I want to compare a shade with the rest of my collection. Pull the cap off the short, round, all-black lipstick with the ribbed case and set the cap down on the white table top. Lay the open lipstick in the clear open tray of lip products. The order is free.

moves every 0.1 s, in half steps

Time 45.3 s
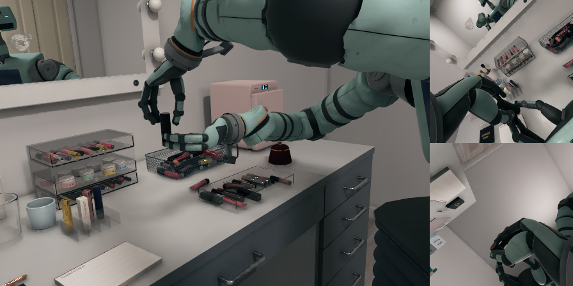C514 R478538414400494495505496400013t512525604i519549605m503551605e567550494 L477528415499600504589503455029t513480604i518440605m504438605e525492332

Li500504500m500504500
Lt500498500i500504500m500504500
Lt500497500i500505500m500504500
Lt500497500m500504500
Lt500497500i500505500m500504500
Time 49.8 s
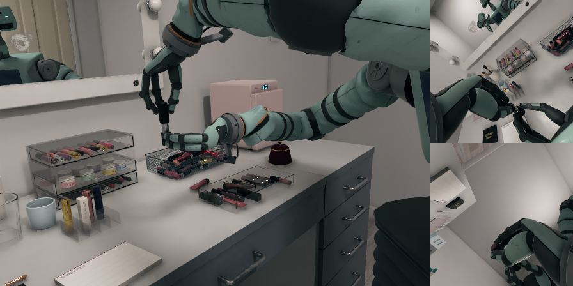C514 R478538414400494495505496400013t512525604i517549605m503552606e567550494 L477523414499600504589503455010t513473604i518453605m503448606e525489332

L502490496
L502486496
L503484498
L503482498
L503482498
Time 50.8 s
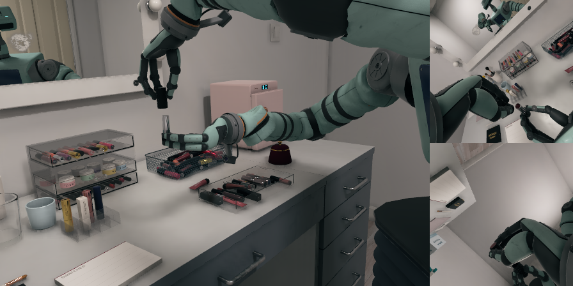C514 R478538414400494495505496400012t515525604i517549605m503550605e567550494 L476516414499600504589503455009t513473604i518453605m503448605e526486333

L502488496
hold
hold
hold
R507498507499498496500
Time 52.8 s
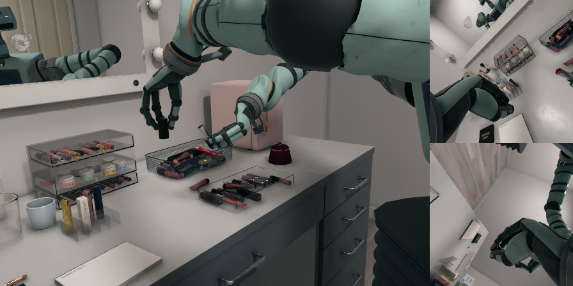C514 R499547442414545478524499403013t512525604i518549605m503551606e586495508 L476531415499600503589503455009t513473604i518453605m503448605e525493333

R529506531505492479500 L503526500498500501500
R530510535505492476500 L503530500
R532512541506492474500 L501534502
R532514541507492473500 L501538502
R532516538507490473500e510506503 L501540502
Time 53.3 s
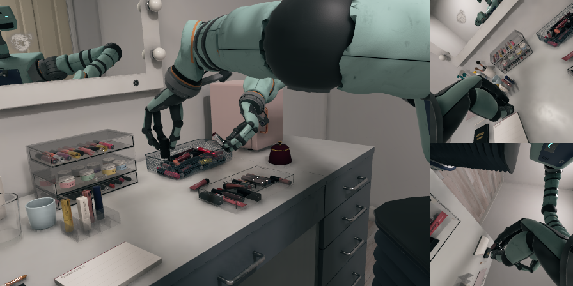C514 R507552452429565474532497405013t512525604i518549605m503551606e591493508 L476541416498600503589503455009t513473604i518453605m503448605e524498334

R531516537507490473500e504508502 L501540502498500501500
R528518536507492473500e496504501 L501538502
R529520533507492473500e489500498 L500538500
R527518530509490474500 L500540500
R525520529506490474500 L500540500498500501500
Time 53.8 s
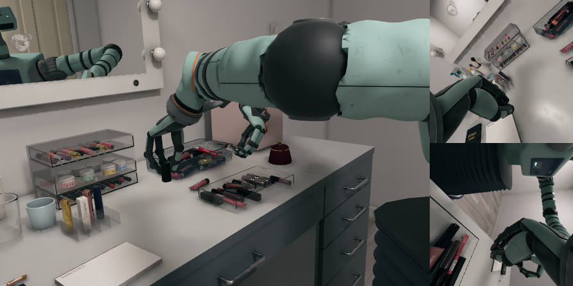C514 R516559460450582473539493408013t512525604i518549605m503551606e591494509 L475553417498600501589502455009t513473604i518453605m503448605e524504335

R523518525506490474500 L501536502
R525520524507492475500 L504536502
R524520522507492475500 L503536500
R520520520507492475500 L501536502498500501500
R520520518505492476500 L501536502
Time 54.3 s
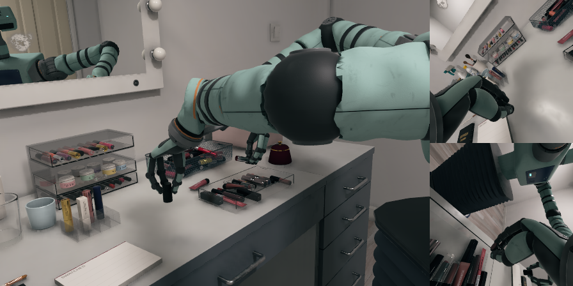C514 R522566467473593474544488411013t511525604i518549605m503551606e584491506 L475564418498600500589502454009t513473604i518453605m503448605e524511337

R519520516506492478500e452480478 L501532502
R518520514505492479500e445478475 L503530500
R518518512506492481500e444480474 L502528499
R517518510504492482500e445484471 L502528499
R514516509504494482500e447488471 L503526500498500501500
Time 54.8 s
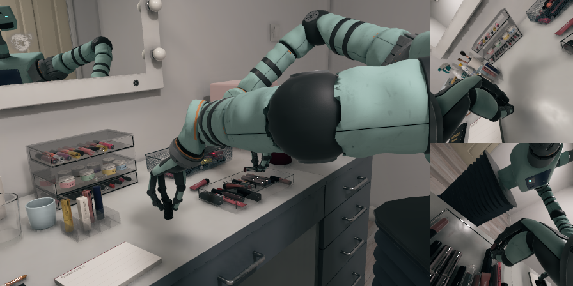C514 R527573471493597476548482414013t511525604i518549605m503551606e572486501 L475573418498600500589502455009t513473604i518453605m503448605e526516339

R512514506506494484500e450494472 L503522500
R511512505505494486500 L502518499
R511512505503496488500 L502518499
R510508503503496490500 L502514499
R508504501503498493500 L503510500
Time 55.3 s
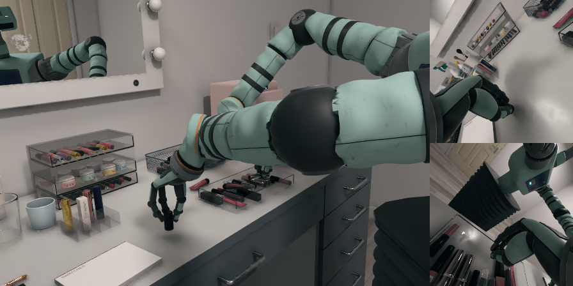C514 R529577473506598479550479416013t511525604i518549605m503551606e562485496 L474579419497600499589502454009t513473604i518453605m503448605e527520341

R504500499
Rt506532484i498474485
hold
hold
R503498500 L502498496
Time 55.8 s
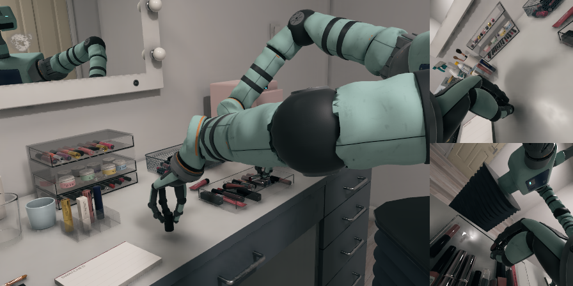C514 R529577473507598479549479416013t512525604i518549605m503551606e561486495 L474580419497600499589502454009t513473604i518453605m503448605e527520342

R503500500
R503504500502500499500 L503500498
R504506499 L503500498
R504506499502500499500 L503500498
R503506500 L503502498
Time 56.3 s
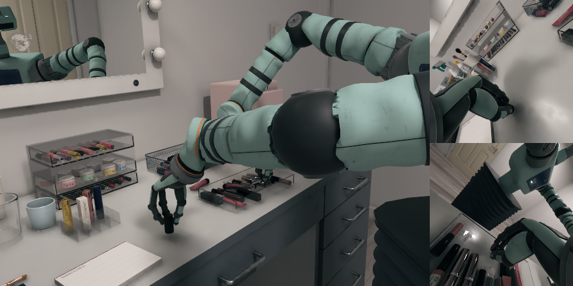C514 R530580474508598480549479416013t512525604i518549605m503551606e560487494 L474581419497600499589502455009t513473604i518453605m503448605e527521342

R503508500502502499500 L503502498
R503508500 L503502498
R502508499 L503502498
R503510498502500499500 L503502498
R503508498502502499500 L502502499
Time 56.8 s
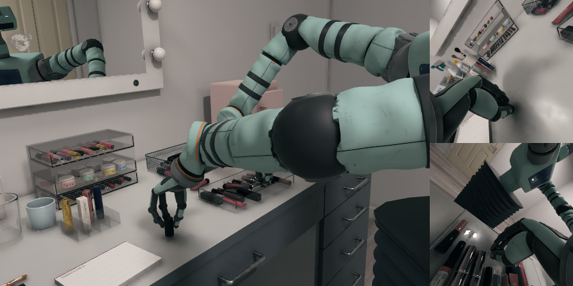C514 R530583474509598481548479415013t512525604i518549605m503551606e557488493 L474582419497600499589502455009t513473604i518453605m503448605e527522342

R502508499 L502502499
R502506499502500499500t507533484 L504500499
R503504498502500499500 L503500498
R503502498 L503500498
R502502499 L503500498
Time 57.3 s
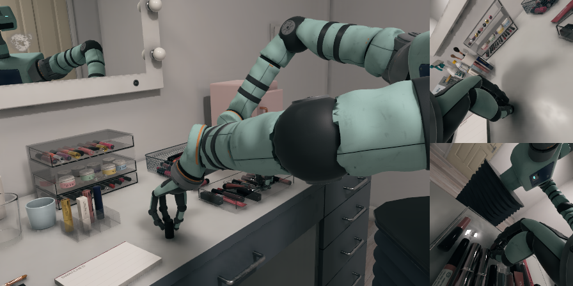C514 R530586474509598481547479414013t513525604i518549605m503551606e555490492 L474584419497600499589502454009t513473604i518453605m503448605e528523343

hold
Re490502493
R503496498
hold
hold
hold
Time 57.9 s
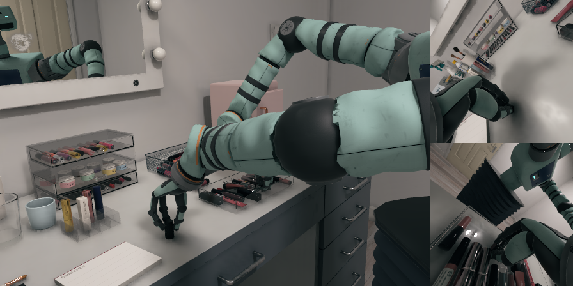C514 R530586474509598481547479414013t513525604i518549605m503551606e555490491 L474584419497600499589502454009t513473604i518453605m503448605e528523343

Rt503518494i499486494m501495498 Lt500495499i500502500m500503499
Rt499500500i500499500m500499500 Lt499500500i500501500m500501500
Rt500499500i500501500m500501500 Lt500501500i500499500m500499500
Rt500499500i499502500m499502500 Lt500502500i500498500m500498500
Rt500499500i500502500m500503500 Lt500502500i500497500m500497500
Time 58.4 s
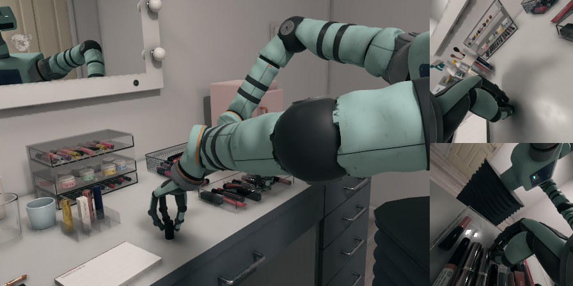C514 R530586474509598481547479414017t512522604i518551605m503553606e555490491 L474584419497600499589502455014t513475605i518452606m503446606e528523343

Rt500498500i500502500m500503500 Lt500502500i500497500m500497500
Rt501496500i500507500m500505500 Lt500508500i500488500m500492500
Ri500506500 Lt500513500i500483500m500488500
Rt501497500 Lt500511500
Ri500501500m500502500
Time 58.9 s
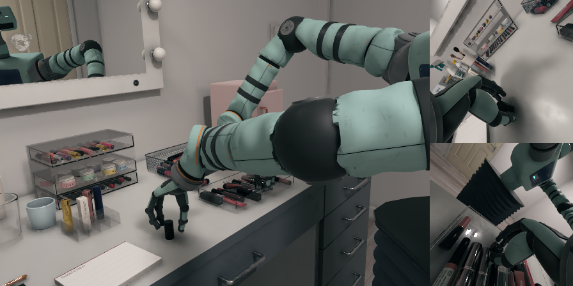C514 R530586474509598481547479414024t513520604i518557606m503556605e555490491 L474584419497600499589502454039t512487605i518435606m503434606e528523343

Rt500499500m501502500 Li499497500
Rm501503500
hold
hold
Rm500503500
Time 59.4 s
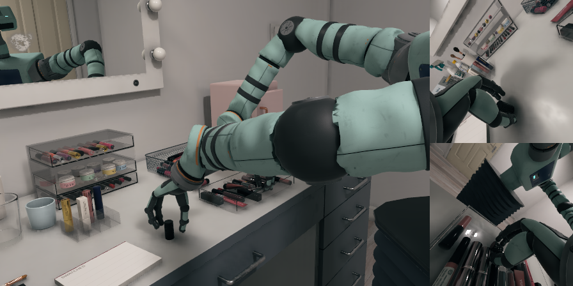C514 R530586474509598481547479414025t513520604i518557606m504557605e555490491 L474584419497600499589502454042t512488605i517434606m503433606e528523343

R502498499
Rt500500501
Rt500501501m500502501 L503498498
Rt500503500i499497499m500499500 L503498498
Rt500509498i499494498m500497499
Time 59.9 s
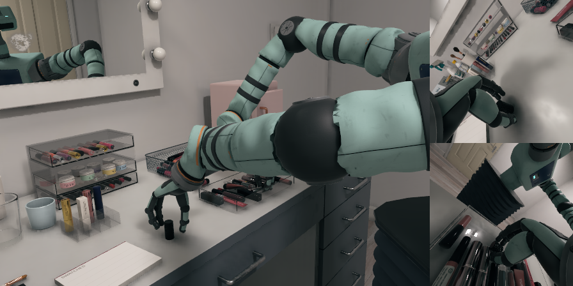C514 R529586474509598482547479414023t513522605i518556605m504558605e554490491 L474584419497600499589502454042t512488605i517434606m503433606e528523343

Rt500510497m500496499
Rt500498500i500503500m500500501
Rt500495501i500504501m500502501
R503496498t499494501i501504501
Ri500502501
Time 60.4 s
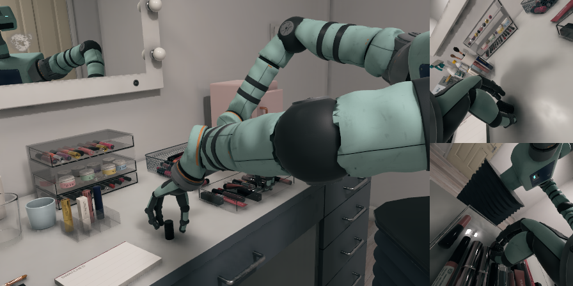C514 R530586474509598481547479414022t513523604i518558605m504557605e554490491 L474584419497600499589502455042t512488605i517434606m503433606e528523343

R503492498 L503492498
R503486498t500497501i500499500 L503486498
R502480499t500499500m499501500 L503480498
R502474499t500501500 L503472498
R502470499 L503468498
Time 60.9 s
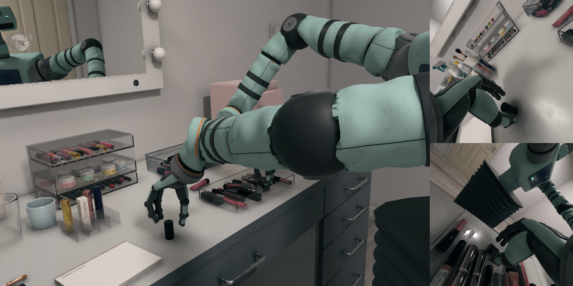C514 R530582474509598481547479414025t512520604i518557605m503558605e556488492 L474579419497600499589502454042t512488605i517434606m503433606e527521342

R502468499 L503468498e497480502
R503468500m501500500 L503468498
R503468500 L504470499
R502472499 L503474498
R502478499 L502476496
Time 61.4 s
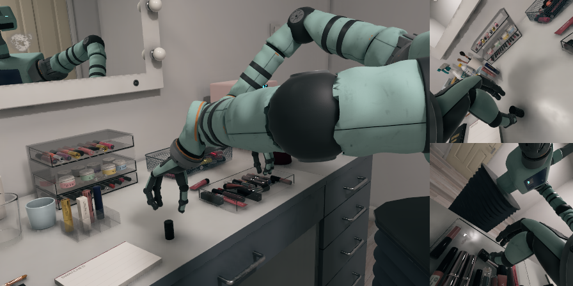C514 R529575475509598481547479414024t513521604i518557605m504558605e561484494 L474573419497600499589502455042t512488605i517434606m503433606e526516341

R503484498 L503484498
L503492498
hold
hold
R500486497t500497500i500503500m500503500 L506486488t500502500i500498500m501498500
R500476497t500492500i500509500m500508500 L511474477t500508500i500492500m501493500
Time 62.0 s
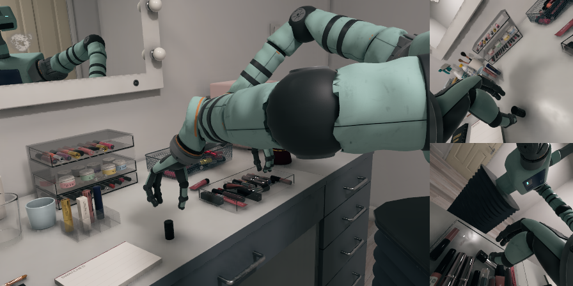C514 R529573474509598481547479414025t512521604i518557605m504558605e562483495 L475571418497600499589502455043t512488605i517433606m503433606e525515339

R501470494t500486500i500514500m500513500 L515464469t500513500i500487500m501487500
R501464494t500483500i500517500m500517500 L518458463t500517500i500483500m500484500
R499458496t500481500i500518500m500518500 L520454459t500516498i500487499m500484499
R501456494t500482499i500517499m500519500e510486500 L522450455i500490498
R500454493t500486499i500513499m500514500 L521446450
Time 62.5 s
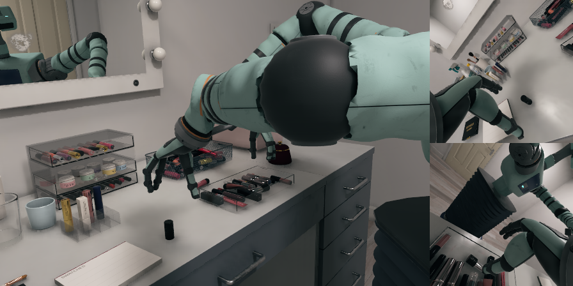C514 R528564474509598481547479414071t512498605i518582606m504581606e567480496 L479560408496600500589503454081t512509604i517415606m504413605e522507326

R498452494 L523444446
R499450496i500503499 L523444446m500499500
R501450494 L521444448e504458450
R501452494 L521446450
R501454494 L522448452
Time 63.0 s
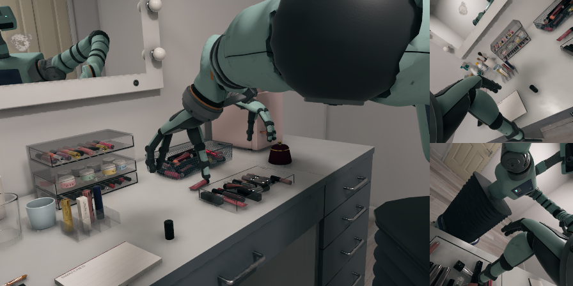C514 R527552473509598482547479414081t512490603i518589604m504589606e573479499 L484546395496600500589503455081t512510603i517412605m504410605e523496310

R501458494 L520450456
R502462496 L518454460
R503468498 L514462468
R503476498 L510472476
R503486498 L507484485
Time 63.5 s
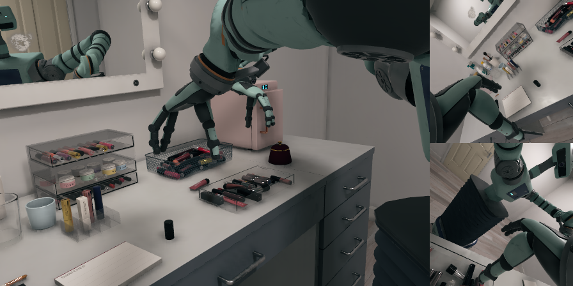C514 R526543472509598481547479414081t512490603i518589604m504589606e576478500 L488535385497600500589503454081t512510603i517412605m504410605e526490301

hold
hold
hold
hold
R506494498
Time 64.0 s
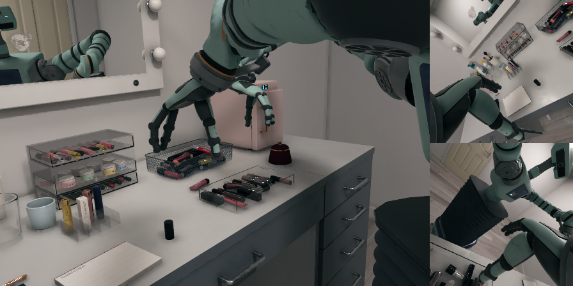C514 R526543472509598481547479414081t512490603i518589604m504589606e576478499 L488535385497600499589502455081t512510603i517412605m504410605e526489300

R508494497
R508494497
hold
hold
R506496498
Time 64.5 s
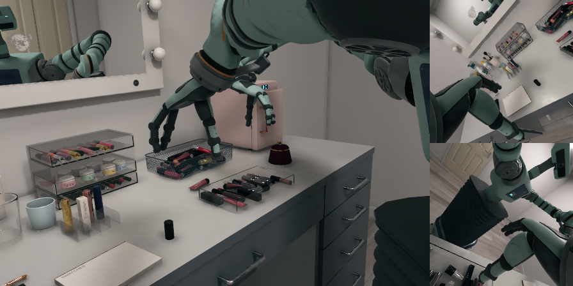C514 R527543472509598481547479414081t512490603i518589604m504589606e576478500 L488535385497600499589502454081t512510603i517412605m504410605e526489300

hold
hold
hold
hold
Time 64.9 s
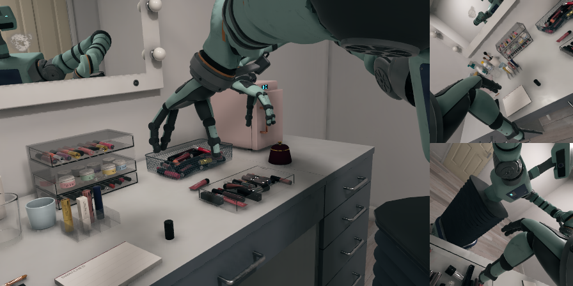C514 R527543472509598481547479414081t512490603i518589604m504589606e577478500 L488535385497600499589502454081t512510603i517412605m504410605e526489300

hold
hold
hold
hold
hold
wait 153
done
